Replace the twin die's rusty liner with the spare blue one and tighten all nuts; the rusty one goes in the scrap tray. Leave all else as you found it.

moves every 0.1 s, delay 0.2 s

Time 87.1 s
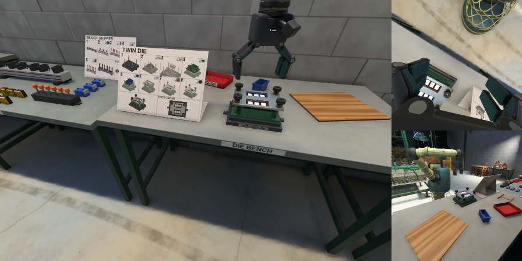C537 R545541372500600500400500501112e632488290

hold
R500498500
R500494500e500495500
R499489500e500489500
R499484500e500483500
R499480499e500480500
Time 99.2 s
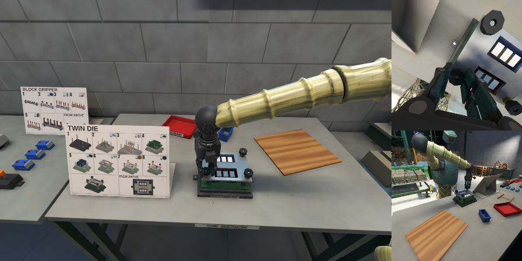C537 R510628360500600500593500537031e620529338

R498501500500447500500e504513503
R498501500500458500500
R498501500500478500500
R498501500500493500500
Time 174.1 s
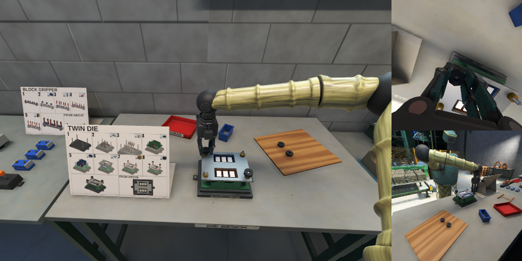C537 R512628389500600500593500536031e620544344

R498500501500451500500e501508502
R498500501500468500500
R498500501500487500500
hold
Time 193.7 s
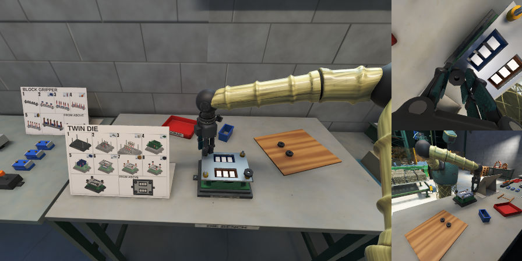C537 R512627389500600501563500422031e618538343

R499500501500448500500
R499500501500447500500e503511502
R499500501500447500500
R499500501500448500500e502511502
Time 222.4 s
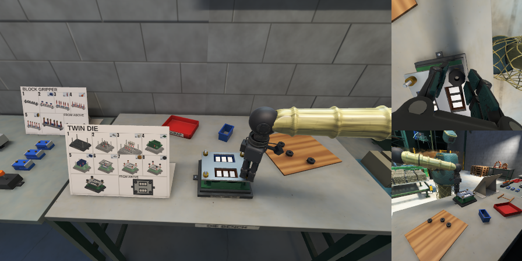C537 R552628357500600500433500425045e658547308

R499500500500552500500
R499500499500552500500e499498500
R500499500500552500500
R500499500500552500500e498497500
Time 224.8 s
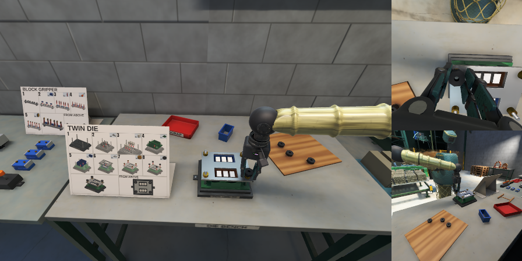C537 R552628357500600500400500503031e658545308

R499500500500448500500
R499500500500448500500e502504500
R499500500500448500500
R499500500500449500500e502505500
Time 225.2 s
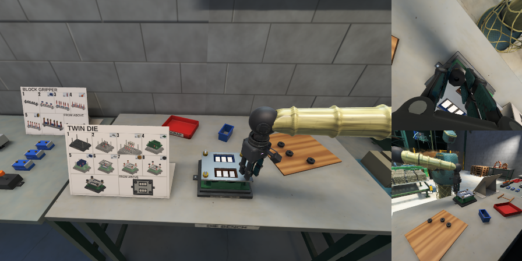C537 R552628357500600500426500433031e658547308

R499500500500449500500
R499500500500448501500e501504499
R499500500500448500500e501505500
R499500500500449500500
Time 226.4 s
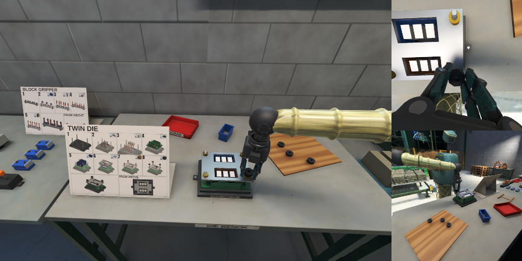C537 R552628357500600500600500490031e659551308

R499499499499449500500
R499499500500448500500e499502501
R499499500500449500500
R500500500500464500500e501505500
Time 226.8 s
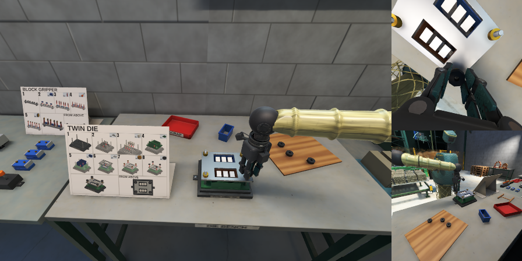C537 R552628357500600500578500562031e659552308

R500500500500484500500
hold
hold
R500500500500500500514
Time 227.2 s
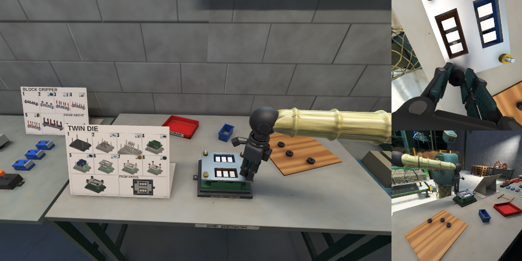C537 R552628357500600500562500579031e660554308

hold
hold
hold
R499499499500501500500
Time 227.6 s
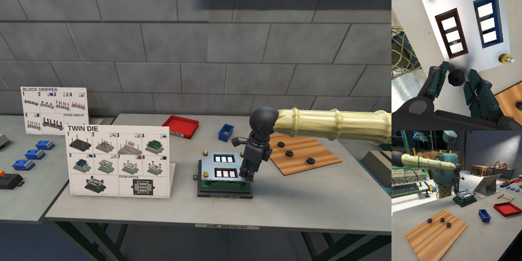C537 R552628357500600500562500579045e660554308

R499499499500516500500
R499500500500535500500
R499500500500547499500e500499501
R499499500500550499500
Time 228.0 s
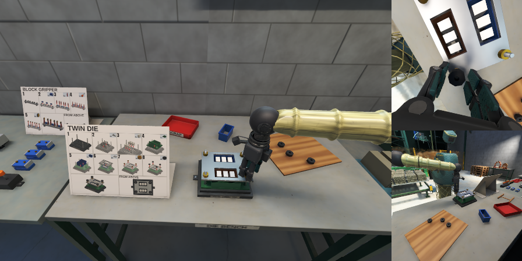C537 R552628357500600500585500553045e659553308

R500500500500551500500
R500499500500551500500e500496499
R500499499500550500500
R499500500500550500500e500499500
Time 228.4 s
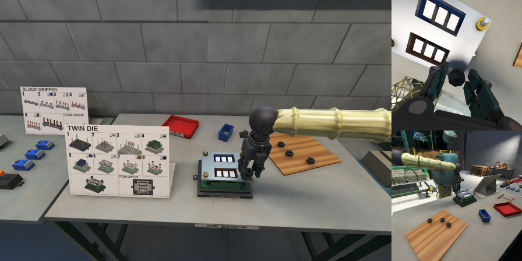C537 R552628357500600500598500480045e659551308

R499500500500551500500
R499500500500551500500e498497501
R500499500500550500500
R500500500500550500500e499498500
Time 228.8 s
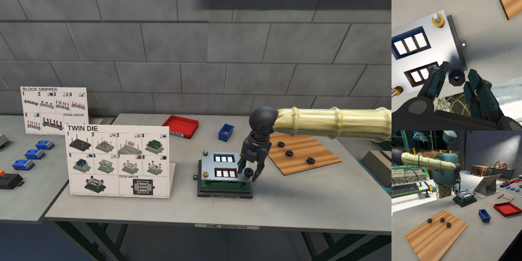C537 R552628357500600500558500419045e659550308

R499500500500550500500
R499500499500551500500e498499501
R499499499500551500500
R500500500500550500500e499497500
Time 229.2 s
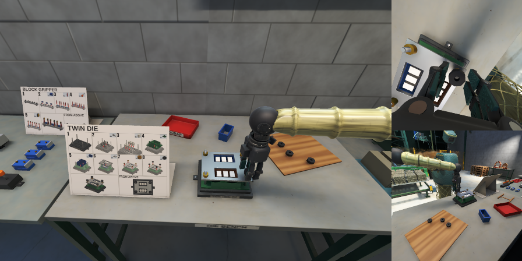C537 R552628357500600500486500401045e659549308

R500500500500550500500
R500500500500550500500e499498500
R499499500500550500500
R499500500500550500500e498497501
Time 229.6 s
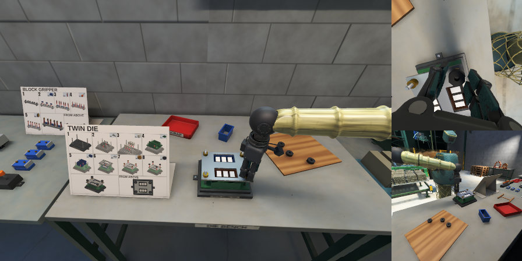C537 R552628357500600500422500437045e658547308

R499500500500551500500
R500500500500551500500e499497500
R500499500500550500500
R500499499500550500500e498497500
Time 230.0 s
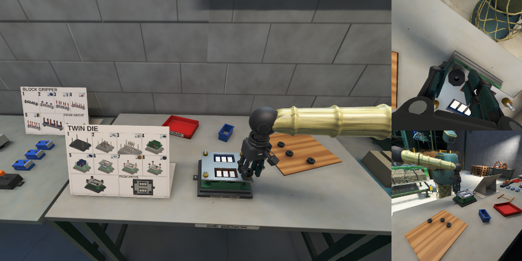C537 R552628357500600500400500498045e658546308

R499499500500544500500
R499500500500531500500
R500500500500517500475
R500500500500507500500
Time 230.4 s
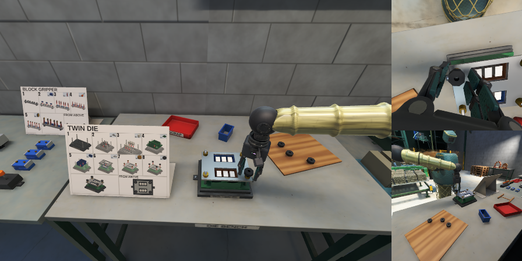C537 R552628357500600500419500559045e657544308

hold
hold
R499499500500488500500e501504500
R499499500500468500500
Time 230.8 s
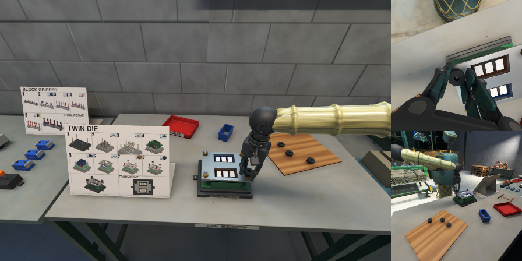C537 R552628357500600500420500560031e657543308

R499499500500453500500e501506501
R499499500500448500500
R499499500500448500500e502505500
R499499500500448500500
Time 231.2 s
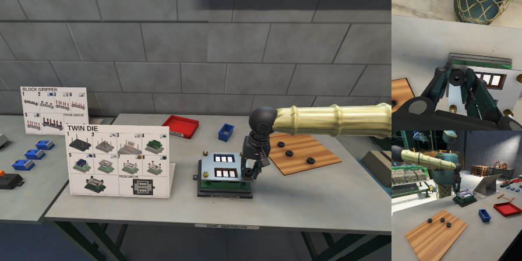C537 R552628357500600500400500497031e658545308

R500499500500448500500e502504499
R499499500500448500500
R499499500500447500500e500505501
R499499500500447500500
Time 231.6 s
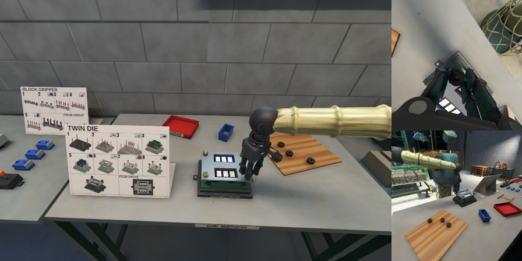C537 R552628357500600500424500435031e658547308

R500499500500448500500e501505500
R500499500500448500500
R500499500500448500500e501504500
R500499500500448500500
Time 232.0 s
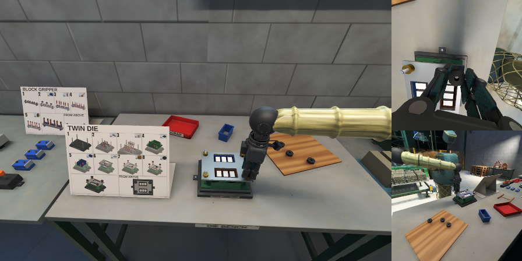C537 R552628357500600500492500400031e659549308

R499499500500448500500e501503500
R499499500500448500500
R499499500500448500500e500505501
R499499500500448500500
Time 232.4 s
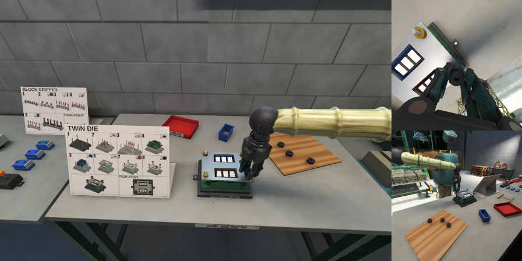C537 R552628357500600500572500430031e659550308

R499499500500448500500e501504500
R499499500500448500500
R499499500500448500500e501503500
R499499500500448500500
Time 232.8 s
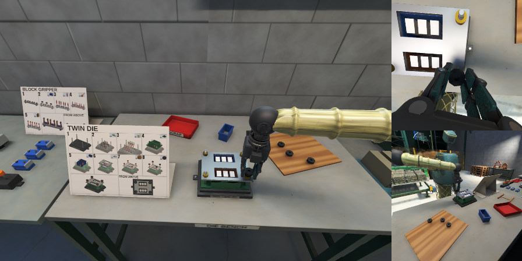C537 R552628357500600500600500500031e659551308

R499499500500447500500e502505500
R499499500500448500500
R499499500500456500500
R499499500500476500500
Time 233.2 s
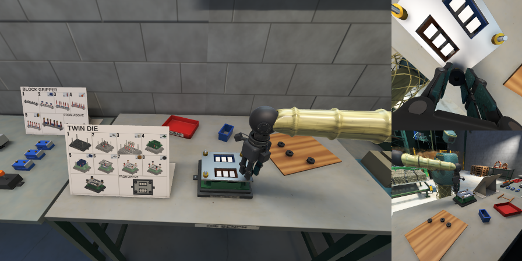C537 R552628357500600500572500570031e659553308

R499499500500493500500
R499499500500499500500
hold
hold
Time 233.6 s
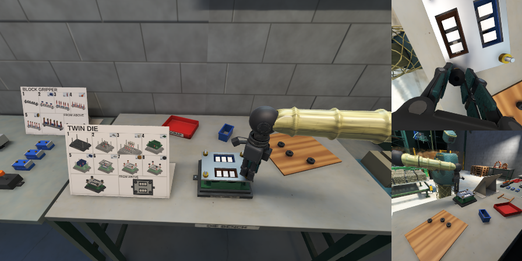C537 R552628357500600500562500579031e659553308

R499499500500500500514
hold
hold
hold
R500500500500508500500e501504500
